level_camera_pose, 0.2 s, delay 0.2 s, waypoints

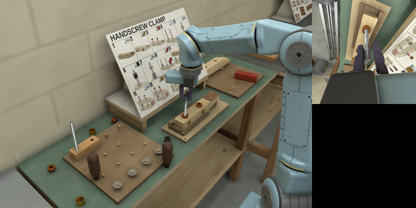R 112 523 803, 1 100 0, -98 1 20, 17. Base. Camera 665, 0 57 82, 100 0 0
R528631451501600500402501520017 B500500500

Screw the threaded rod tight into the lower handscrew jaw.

R527631451501600500402501519000 B500499500
